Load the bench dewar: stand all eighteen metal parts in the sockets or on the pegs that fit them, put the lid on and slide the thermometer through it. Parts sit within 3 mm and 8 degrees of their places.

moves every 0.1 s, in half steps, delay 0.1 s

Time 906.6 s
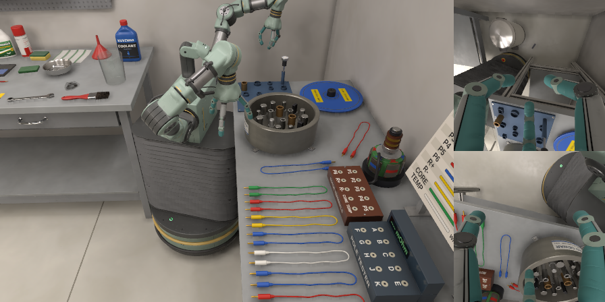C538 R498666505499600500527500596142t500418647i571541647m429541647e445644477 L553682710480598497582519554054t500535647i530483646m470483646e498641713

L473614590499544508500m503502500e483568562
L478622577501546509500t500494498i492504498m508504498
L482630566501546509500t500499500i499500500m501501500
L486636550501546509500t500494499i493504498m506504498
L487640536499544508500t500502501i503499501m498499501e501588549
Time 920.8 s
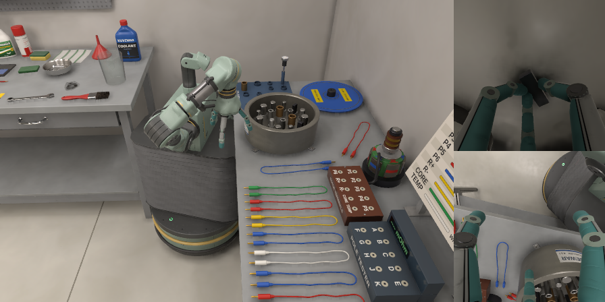C538 R498679505499600500527500596142t500418647i571541647m429541647e445656477 L516921691500600500587500451014t500524646i508493642m494493642e495795692

L500500500t500503500i502499499m498499500
Lt500504500i503499500m497499500
Lt500505500i504499500m496499500
Lt500507501i511496503m485495503
Lt500508502i512495504m484495504
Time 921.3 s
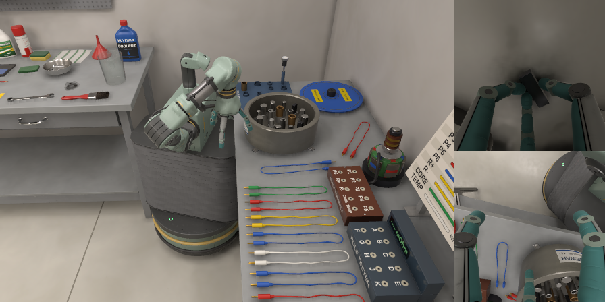C538 R498679505499600500527500596142t500418647i571541647m429541647e445656477 L516921691500600500587500451020t500526645i511491642m491490642e495796692

Lt500508502
Lt500509502i506498502
Lt500508502m496499501
Lt500502501i504499501
Lt500498500i498502500m502502500
Lt500492498i491506497m509506497
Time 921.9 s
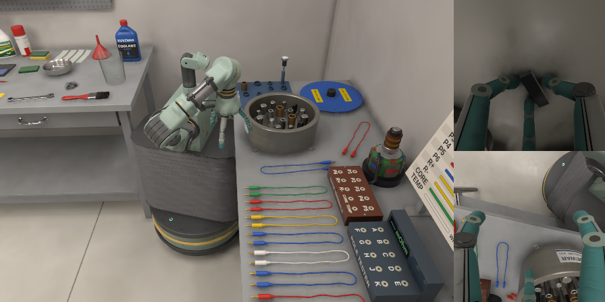C538 R498679505499600500527500596142t500418647i571541647m429541647e445656477 L516921691500600500587500451041t500531646i523486646m477486646e495796692

Lt500487496i485509493m515509493
Lt500500501i504498501m496498501
Li510494504m490494504
Lt500512503i518491505m482491505
Lt500513502i512494502m488494502
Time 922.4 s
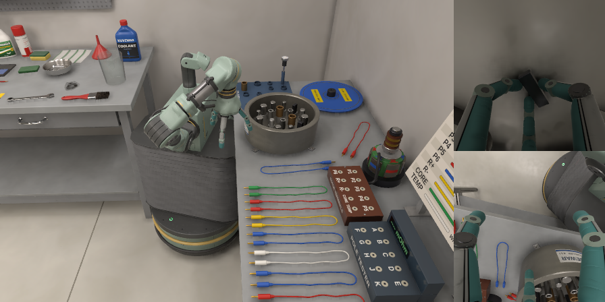C538 R498679505499600500527500596142t500418647i571541647m429541647e445656477 L516922691500600500587500451028t500525645i518489644m482489644e495796691

Lt500512501i511494501m489494501
Lt500508501i508496501m492495501
Li507496501m493496501
Lt500502500i502499500m498499500
Lt500494498i492504498m507504498
